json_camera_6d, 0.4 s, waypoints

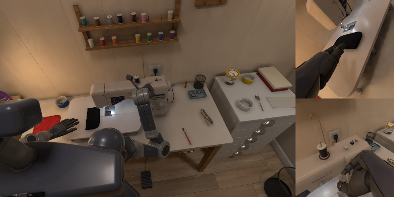R -42 -30 932, -41 25 88, 69 -54 48, 7, tips 15 30 125, 16 61 126, 7 44 64, -10 42 58, -22 41 53. L -497 231 1019, 9 48 87, -52 77 -37, 30, tips 56 -104 74, 27 -144 97, 4 -154 102, -18 -145 97, -39 -123 85. Base. Camera 1749, -4 -64 -77
{"right": {"position": [-0.042, -0.030, 0.932], "rotation": [-0.592, -0.804, -0.053, 0.692, -0.541, 0.477], "gripper": 0.007, "thumb": [0.015, 0.030, 0.125], "index": [0.016, 0.061, 0.126], "middle": [0.007, 0.044, 0.064], "ring": [-0.010, 0.042, 0.058], "little": [-0.022, 0.041, 0.053]}, "left": {"position": [-0.497, 0.231, 1.019], "rotation": [0.847, 0.424, -0.322, -0.524, 0.767, -0.369], "gripper": 0.030, "thumb": [0.056, -0.104, 0.074], "index": [0.027, -0.144, 0.097], "middle": [0.004, -0.154, 0.102], "ring": [-0.018, -0.145, 0.097], "little": [-0.039, -0.123, 0.085]}, "base": [0.000, 0.000, 0.000]}

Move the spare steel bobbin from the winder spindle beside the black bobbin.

{"right": {"position": [-0.148, 0.055, 1.001], "rotation": [-0.435, -0.900, 0.027, 0.846, -0.398, 0.355], "gripper": 0.000, "thumb": [0.017, 0.039, 0.123], "index": [0.017, 0.053, 0.124], "middle": [0.007, 0.044, 0.064], "ring": [-0.010, 0.043, 0.057], "little": [-0.021, 0.041, 0.053]}, "left": {"position": [-0.498, 0.231, 1.019], "rotation": [0.847, 0.424, -0.322, -0.524, 0.768, -0.368], "gripper": 0.030, "thumb": [0.056, -0.104, 0.074], "index": [0.027, -0.143, 0.097], "middle": [0.004, -0.154, 0.102], "ring": [-0.018, -0.144, 0.098], "little": [-0.039, -0.123, 0.085]}, "base": [0.000, 0.000, 0.000]}
